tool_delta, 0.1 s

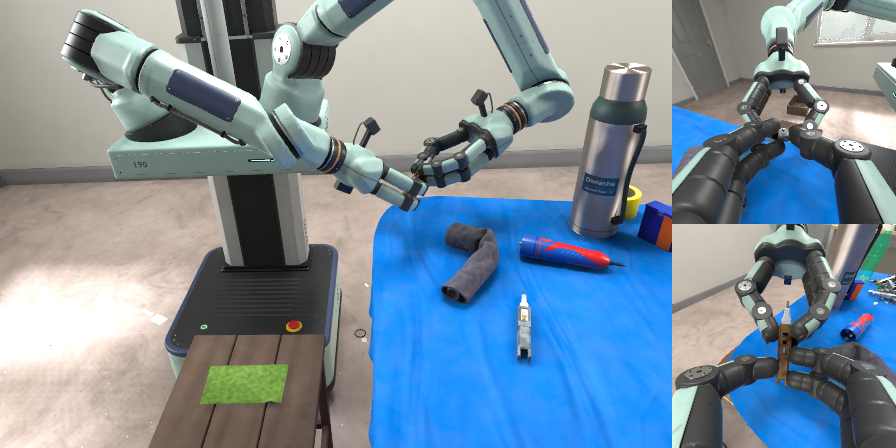R 113 447 853, 77 55 32, 39 0 -92, 9, tips 0 -17 157, 15 14 159, -15 14 159. L 142 414 865, -87 33 -36, -39 -1 92, 7, tips 0 18 177, 15 -14 178, -15 -9 177. Camera 1277, -3 52 86, 100 7 0

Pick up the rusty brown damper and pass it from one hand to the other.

R500500500500500500491t500503498i500495498m500496498 L500500500500500500493t500490496i500510497m500506497
